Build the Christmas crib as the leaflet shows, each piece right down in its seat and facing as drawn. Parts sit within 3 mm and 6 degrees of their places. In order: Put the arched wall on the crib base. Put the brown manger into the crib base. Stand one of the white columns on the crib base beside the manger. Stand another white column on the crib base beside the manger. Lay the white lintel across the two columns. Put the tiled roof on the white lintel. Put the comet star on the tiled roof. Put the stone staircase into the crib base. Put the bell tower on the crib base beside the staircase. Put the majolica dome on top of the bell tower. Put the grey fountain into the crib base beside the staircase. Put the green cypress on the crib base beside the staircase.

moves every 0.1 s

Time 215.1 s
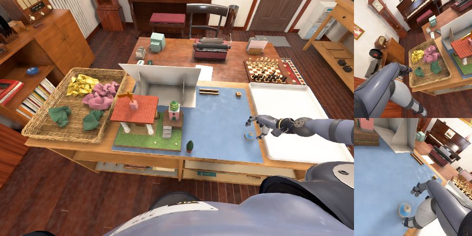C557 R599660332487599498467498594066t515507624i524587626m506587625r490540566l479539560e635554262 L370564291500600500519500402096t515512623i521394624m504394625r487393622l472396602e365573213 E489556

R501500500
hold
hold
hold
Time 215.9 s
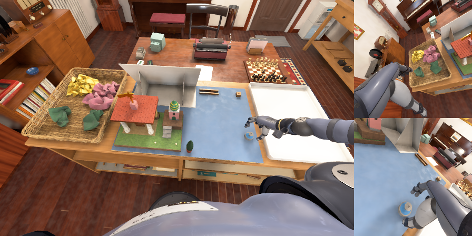C557 R599663332487599496457498590066t515507624i524587626m506587625r490540566l479539560e635556263 L370564291500600500519500402096t515512623i521394624m504394625r487393622l472396602e365573213 E489556

R499511500500488500500
R499513500500486501500
R500514500500485501500
R501514500500487500500
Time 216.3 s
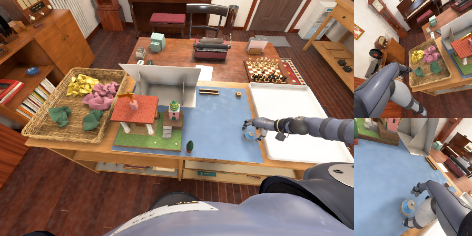C557 R599669332487599493440498580066t515507624i524587626m506587625r490540566l479539560e633561267 L370564291500600500519500402096t515512623i521394624m504394625r487393622l472396602e365573213 E489556

R501515500500493500500
R500513499
R500507499
hold
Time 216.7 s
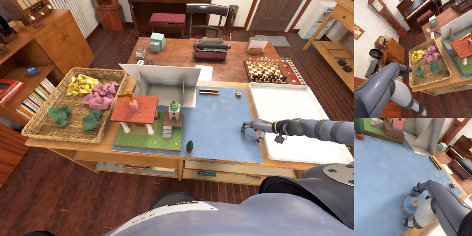C557 R600673331488599493437498577066t515507624i524587626m506587625r490540566l479539560e632565269 L370564291500600500519500402096t515512623i521394624m504394625r487393622l472396602e365573213 E489556

hold
hold
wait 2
R499499500
hold
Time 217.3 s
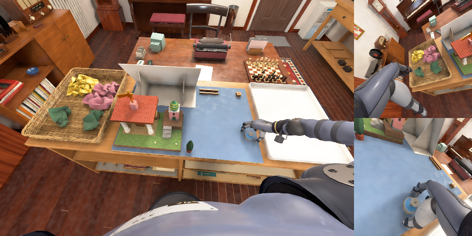C557 R599673331488599493437498577066t515507624i524587626m506587625r490540566l479539560e632565269 L370564291500600500519500402096t515512623i521394624m504394625r487393622l472396602e365573213 E489556

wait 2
Rt500505500i500497500m500495500
hold
Rt500505500i500496500m500495500
Rt500504500i500496500m500495500
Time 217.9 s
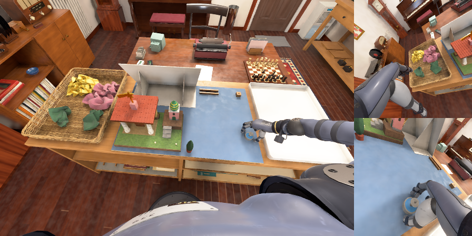C557 R599673331488599493437498578057t515511624i524584626m506582625r490540566l479539560e632565269 L370564291500600500519500402096t515512623i521394624m504394625r487393622l472396602e365573213 E489556

Rt500504500i500496500m500495500
Rt500504500i500495500m500495500
Rt499504500i500495500m500495500
Rt499504500i500495500m500495500
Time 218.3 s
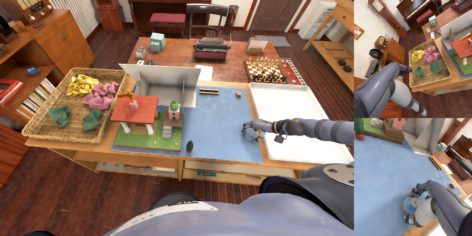C557 R599673331488599493437498578047t515516624i524578626m506576625r490540566l479539560e632565269 L370564291500600500519500402096t515512623i521394624m504394625r487393622l472396602e365573213 E489556

Rt500504500i500494500m500495500
Rt500504500i500494500m500495500
Rt500499500i500494500m500499500
Rt500501500i500498500m500499500
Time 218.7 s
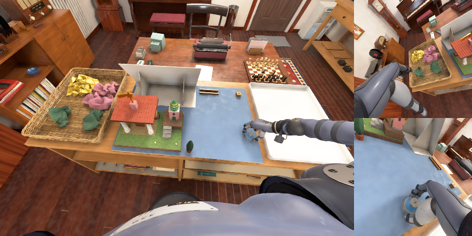C557 R599673331488599493437498578040t515517625i524572626m506572626r490540566l479539560e632565269 L370564291500600500519500402096t515512623i521394624m504394625r487393622l472396602e365573213 E489556

Rt500506499i499498499m500498499r500500499
Rt501512498i499496498m500495498r500500497l500500498
Rt501510499i499496499m500496499l501500497
Rm500496499r500500497
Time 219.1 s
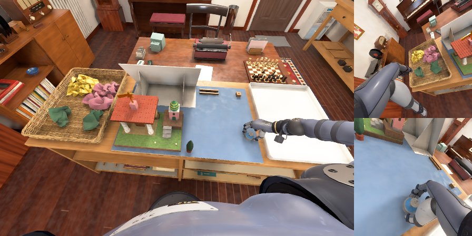C557 R599673331488599493437498578039t515518624i523572625m506572625r490540563l479539557e632565269 L370564291500600500519500402096t515512623i521394624m504394625r487393622l472396602e365573213 E489556

Rr500500497l501500497
Rr500500497
hold
R500495500t501510498i500495499m500495499r500500497l500500498
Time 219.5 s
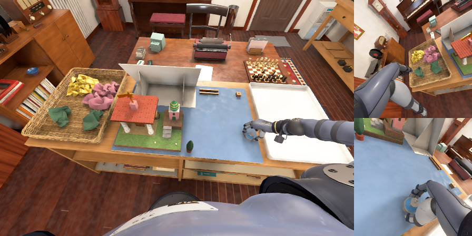C557 R599673331488599493437498577039t515518625i523572625m506572625r490540560l479539555e632565269 L370564291500600500519500402096t515512623i521394624m504394625r487393622l472396602e365573213 E489556

R499482500l500500498
R495471500r500501497l500501498
R487471500500501500500
R479476500500502500500i499495499l500501499
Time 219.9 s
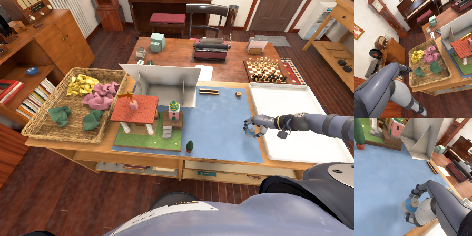C557 R596662332488599493438498578038t515519624i524572625m506572625r490541557l479540552e634559266 L370564291500600500519500402096t515512623i521394624m504394625r487393622l472396602e365573213 E489556

R473481499500503500500t500511498r499501499l500501499
R470485499500503500500
R469486499500503500500r500501499l500501499
R469485499500503500500i499494499m500494498r500502499
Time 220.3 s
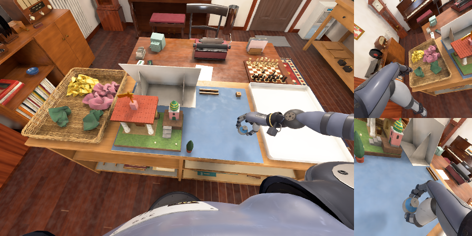C557 R583655331488599494441498581038t515519624i524572625m506572625r490542556l478541551e634556264 L370564291500600500519500402096t515512623i521394624m504394625r487393622l472396602e365573213 E489556

R470485499500504500500t501511498
R470486499500504501500t501512498
R469487499500503501500
R469488498499504500500
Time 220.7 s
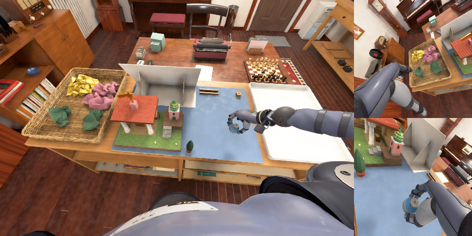C557 R569649331487599494445498583038t515519624i524571625m506571625r490543556l478542551e634557265 L370564291500600500519500402096t515512623i521394624m504394625r487393622l472396602e365573213 E489556

R471489497499508500500
R472490496500511500500
R470491495501513500500
R468491496501515500500
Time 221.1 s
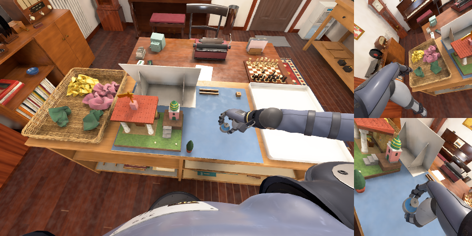C557 R556645329487599497460498592038t515519624i523571625m506571625r490543556l478542551e633560268 L370564291500600500519500402096t515512623i521394624m504394625r487393622l472396602e365573213 E489556

R467491497500515500500
R467491496500515500500
R468491495500515500500
R468491494500514500500
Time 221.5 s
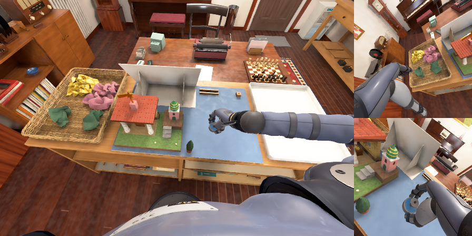C557 R542641327486599500481498598038t515519624i523571625m506571625r490543556l478542551e628569276 L370564291500600500519500402096t515512623i521394624m504394625r487393622l472396602e365573213 E489556

R468491494500514500500
R468491494500514500500
R468493494500515500500
R467495493500516499500
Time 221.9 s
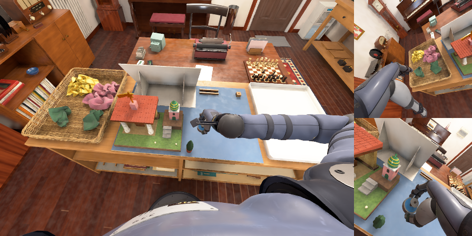C557 R528637325486599503504497600038t515519624i523571625m506571625r490543556l478542551e617582288 L370564291500600500519500402096t515512623i521394624m504394625r487393622l472396602e365573213 E489556

R467497491500515499500
R467500490500515499500
R468502489500515500500
R469502488500515500500
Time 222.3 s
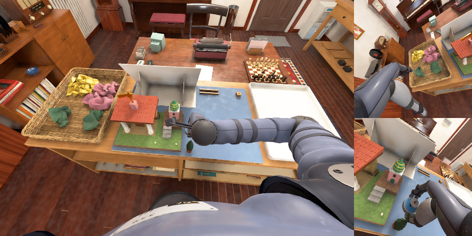C557 R514637321487599506526497596038t515519624i523571625m506571625r490543556l478542551e597598297 L370564291500600500519500402096t515512623i521394624m504394625r487393622l472396602e365573213 E489556

R475502490500512499500
R481502492499509500500e467512508
R483502493499507500500e473494519
R483501494500507500500e470465539
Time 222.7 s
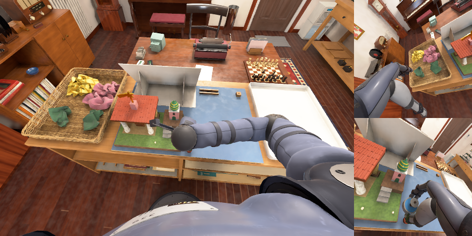C557 R505638317488599507539498592038t515519624i523571625m506571625r490543556l478542551e581603303 L370564291500600500519500402096t515512623i521394624m504394625r487393622l472396602e365573213 E489556

R481502494500510500500e459448548
R477504493499514500500e447450541
R474508493499512499500e449473522
R474514495500508499500
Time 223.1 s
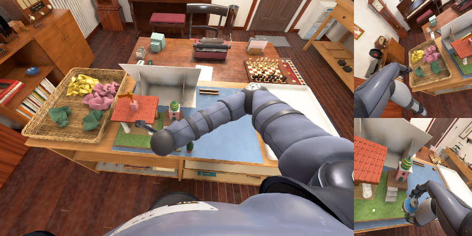C557 R495641315490599510554497584038t515519624i523571625m506571625r490543556l478542551e562585318 L370564291500600500519500402096t515512623i521394624m504394625r487393622l472396602e365573212 E489556

R477521497e472511496
R480525499
R481526501
R480527502
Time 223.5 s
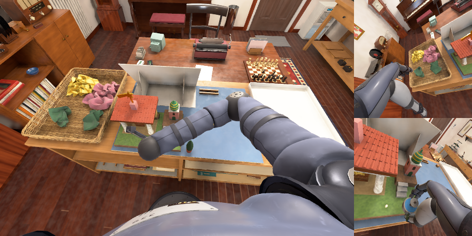C557 R485652315490599510556497583038t515519624i523571625m506571625r490543556l478542551e550591316 L370564291500600500519500402096t515512623i521394624m504394625r487393622l472396602e365573213 E489556

R479525505e481509493
R479523508
R478520513e484510492
R478516516
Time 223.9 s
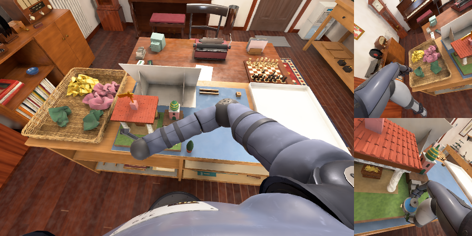C557 R476662319490599510556497583038t515519624i523571625m506571625r490543556l478542551e543595313 L370564291500600500519500402096t515512623i521394624m504394625r487393622l472396602e365572213 E489556

R485509513
R494503506
hold
hold
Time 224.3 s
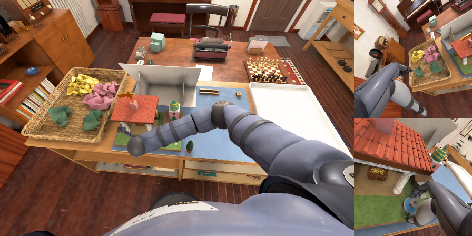C557 R473663322490599510556497583038t515519624i523571625m506571625r490543556l478542551e539596311 L370564291500600500519500402096t515512623i521394624m504394625r487393622l472396602e365572213 E489556

hold
hold
R500500499499500501500
R500500499499500502500
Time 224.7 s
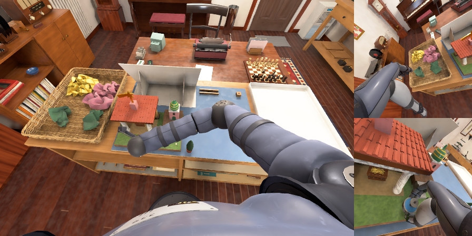C557 R473663322489599509556499583038t515519624i523571625m506571625r490543556l478542551e540596311 L370564291500600500519500402096t515512623i521394624m504394625r487393622l472396602e365572213 E489556

R501500498
R501500498499500502500
hold
R501500499499501502500
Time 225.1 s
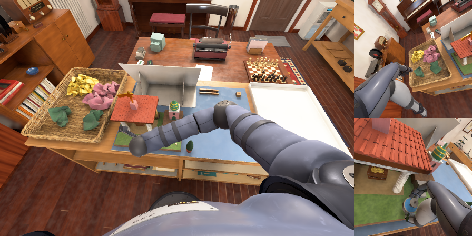C557 R473663321487599508556501583038t515519624i523571625m506571625r490543556l478542551e541596312 L370563291500600500519500402096t515512623i521394624m504394625r487393622l472396602e365572213 E489556

hold
hold
hold
R500501499501499500500
hold
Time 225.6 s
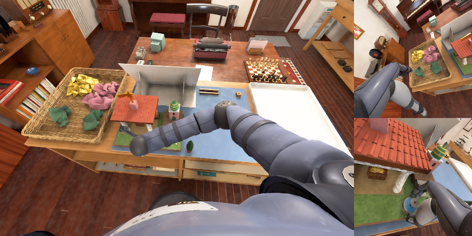C557 R474664321486599508556501583038t515519624i523571625m506571625r490543556l478542551e542596311 L370564291500600500519500402096t515512623i521394624m504394625r487393622l472396602e365572213 E489556

R500502499
R500502500
R500502500
R500502500
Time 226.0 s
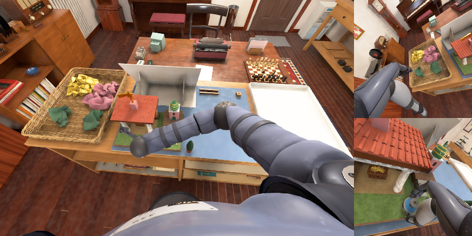C557 R473664321486599508556501583038t515519624i523571625m506571625r490543556l478542551e542597311 L370564291500600500519500402096t515512623i521394624m504394625r487393622l472396602e365572213 E489556

R500503500
hold
R500502500
R500502500
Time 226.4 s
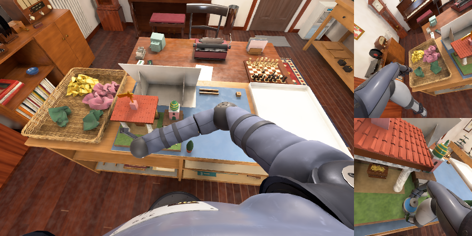C557 R473666321486599508556501583038t515519624i523571625m506571625r490543556l478542551e542597311 L370563291500600500519500402096t515512623i521394624m504394625r487393622l472396602e365572213 E489556

R500502500
R500502499
R500502499
R500502500
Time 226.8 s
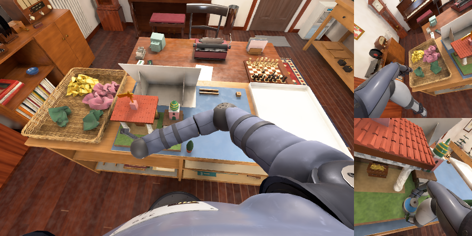C557 R473667321486599508556501583037t515519624i523571625m506571625r490543556l478542551e541598310 L370563291500600500519500402096t515512623i521394624m504394625r487393622l472396602e365572213 E489556

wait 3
Rt502509499i500496499m499496499
Rt501503500i500499500m500499500
Rt500499500i500501500m500501500
Rt500498500i500502500m501502500
Rt500497500i500503500m500503500
Rt500496500i500504500m500505500
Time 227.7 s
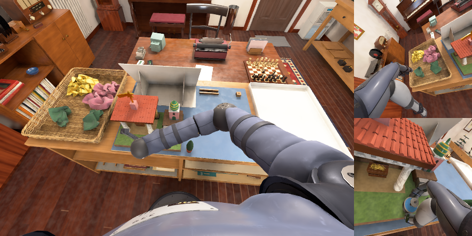C557 R473667321486599508556501583043t515516624i524575625m506573625r490543556l478542551e542598310 L370564291500600500519500402096t515512623i521394624m504394625r487393622l472396602e365572213 E489556

Rt500495500i500507500m500509500r500498504l500500503
Rt500497500m500510500r500499503l500499503
Rm500509500r500498506l501498506
Rm500506501r500500504l500499503
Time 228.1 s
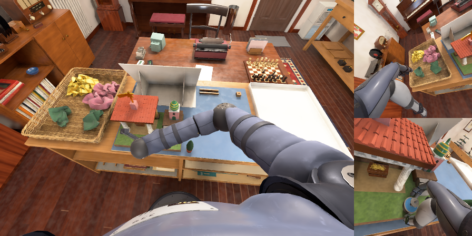C557 R473667321486599508555501583054t515512624i524581625m506583625r490541561l479540556e541598310 L370564291500600500519500402096t515512623i521394624m504394625r487393622l472396602e365572213 E489556

Rr500500504l500500503
Rr500500502l500500502
Rm500502501r500500502
Rm500501501r500500502
Rl500500501
R501500500m500500501r500499501
R503496498r500499501
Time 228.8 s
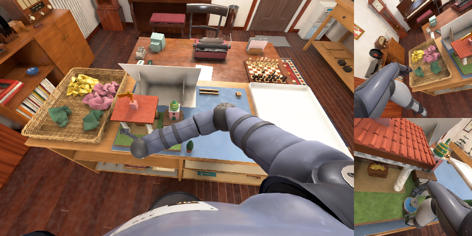C557 R473667321486599508555501583055t515512624i524581625m507583626r490541566l478540559e541598311 L370564291500600500519500402096t515512623i521394624m504394625r487393622l472396602e365572213 E489556

R505492496m499500500l501499501
R507491494e505495504
R508492493m500499499
R510493494m500498499
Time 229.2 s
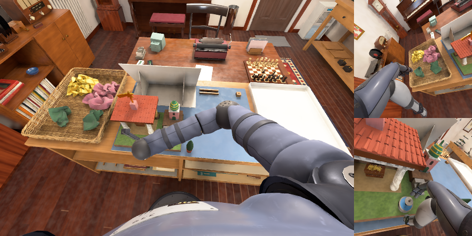C557 R476663318486599508555501583055t515512624i524581625m506582626r490540566l479539560e544596312 L370564291500600500519500402096t515512623i521394624m504394625r487393622l472396602e365572213 E489556

R510493494
R509493493m500499500
R509493493
R509493493
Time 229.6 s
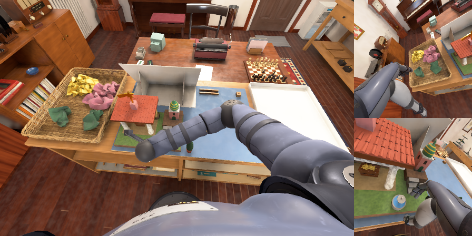C557 R480660315485599508556501583054t515512624i524581625m506581625r490540566l479539560e547596312 L370564291500600500519500402096t515512623i521394624m504394625r487393622l472396602e365572213 E489556

R509494494
R506496496
hold
R500500500
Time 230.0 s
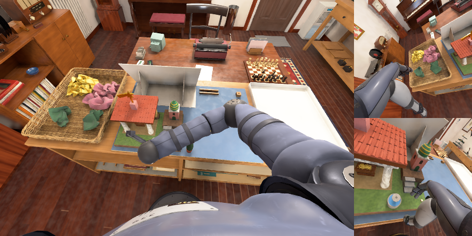C557 R483658314486599508556501583054t515512624i524581625m506581625r490540566l479539560e550596313 L370564291500600500519500402096t515512623i521394624m504394625r487393622l472396602e365572213 E489556

hold
hold
hold
R504494500500493499500t500497500i500503500m500504500
R508488500500485498500
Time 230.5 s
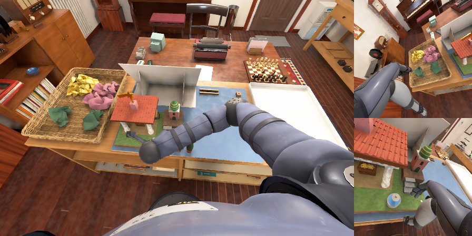C557 R484657314486599507549500587057t515511624i524582625m506583625r490540566l479539560e551595313 L370564291500600500519500402096t515512623i521394624m504394625r487393622l472396602e365572213 E489556

R509486501500482498500i500503500e515479512
R508486500500482498500
R508486500500482498500
R508486500499482498500
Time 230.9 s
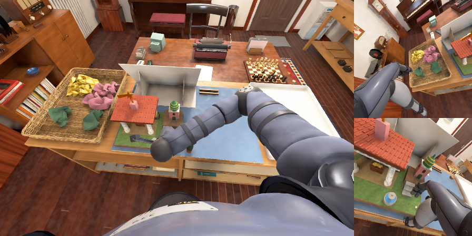C557 R487651313488599504524499597060t514510624i524584625m506585625r490540566l479539560e558586318 L370564291500600500519500402096t515512623i521394624m504394625r487393622l472396602e365573213 E489556

R508486500499482498500e517477509
R508486500500482497500
R508486500500482497500
R508486500499482498500
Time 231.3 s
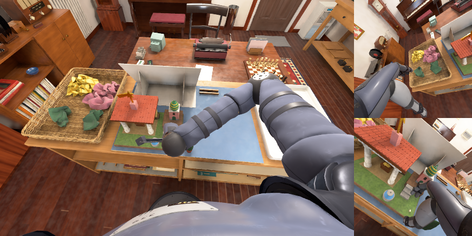C557 R491644313491600500497499600060t514509624i524584625m506585625r490540566l479539560e565577321 L370564291500600500519500402096t515512623i521394624m504394625r487393622l472396602e365572213 E489556

R508487500499482498500
R509489500500482498500e520477502
R510491500500482498500
R510493500500482499500
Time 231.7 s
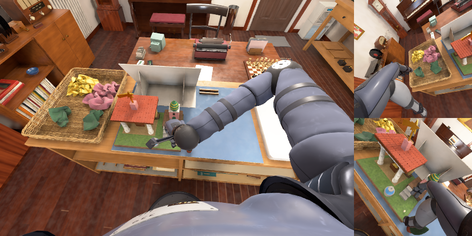C557 R495640313495600498470500595060t514509624i524584625m506585625r490540566l479539560e574567322 L370564291500600500519500402096t515512623i521394624m504394625r487393622l472396602e365573213 E489556

R512495500501482499500
R513496500501482499500e525482495
R513497500501482499500
R513497500501482499500
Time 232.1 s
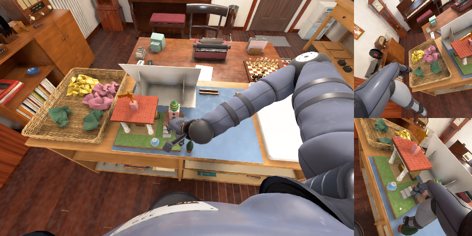C557 R500639313497600499445499583060t514509624i524584625m506585625r490540566l479539560e585560320 L370564291500600500519500402096t515512623i521394624m504394625r487393622l472396602e365573213 E489556

R513498500500482499500
R513498500500482499500
R513498500501482499500
R512498499501482499500e522492488
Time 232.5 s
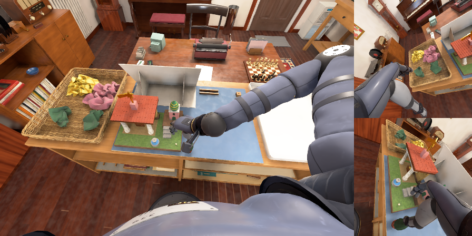C557 R506638313499600499424500565060t514509624i524584625m506585625r490540566l479539560e594554316 L370564291500600500519500402096t515512623i521394624m504394625r487393622l472396602e365573213 E489556

R510499500500482499500e520494489
R509499500500482499500e516494490
R512501501501482499500
R515503501500482499500e515489490
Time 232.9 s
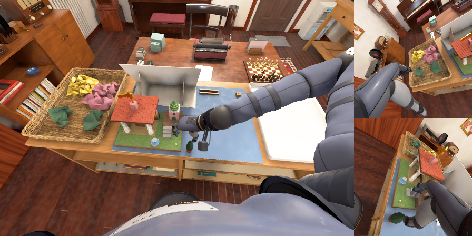C557 R511638313501600500409501542060t514509624i524584625m506585625r490540566l479539560e602551311 L370564291500600500519500402096t515512623i521394624m504394625r487393622l472396602e365573213 E489556

R516506500500482500500
R515507500500483501500e507489494
R510505500500489500500
hold
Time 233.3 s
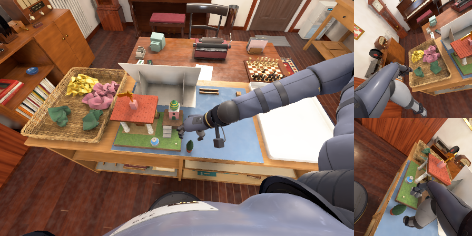C557 R516639313500600500403500523060t514509624i524584625m506585625r490540566l479539560e605546308 L370563291500600500519500402096t515512623i521394624m504394625r487393622l472396602e364572213 E489556

hold
hold
R500510500e503514499
R500519500
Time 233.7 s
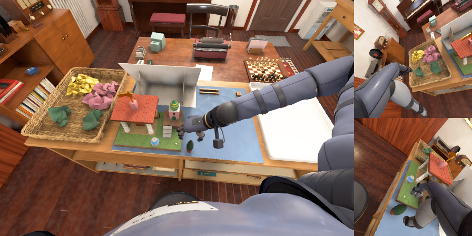C557 R516642313501600500403501523060t514509624i524584625m506585625r490540566l479539560e605548309 L370563291500600500519500402096t515512623i521394624m504394625r487393622l472396602e365572213 E489556

R501523499e504527497
R500522499e505528495
R501523500
R501522499
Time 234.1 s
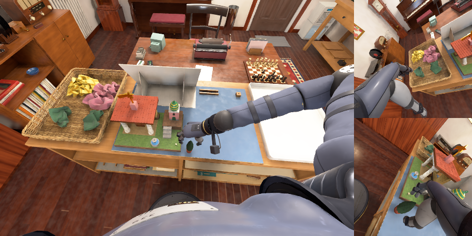C557 R516654313501600500403501523060t514509624i524584625m506585625r490540566l479539560e606560307 L370564291500600500519500402096t515512623i521394624m504394625r487393622l472396602e365573213 E489556

R500521499
R500520500
R500513500
hold
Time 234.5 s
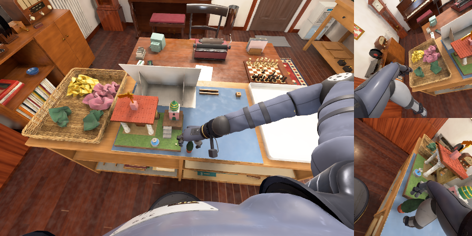C557 R516660312501600500403501523060t514509624i524584625m506585625r490540566l479539560e605566307 L370564291500600500519500402096t515512623i521394624m504394625r487393622l472396602e365573213 E489556

hold
hold
Rt501506500i500495500m500495500
hold
Ri500495500m500495500
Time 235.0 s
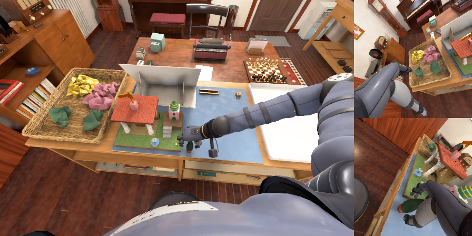C557 R516660313501600500403501523051t515514624i524580625m506580625r490540566l479539560e605566307 L370564291500600500519500402096t515512623i521394624m504394625r487393622l472396602e365573213 E489556

Rt500504500i500495500m500495500
Rt500504500i500495500m500495500
Ri500495500m500495500
Rt500504500i500495500m500495500
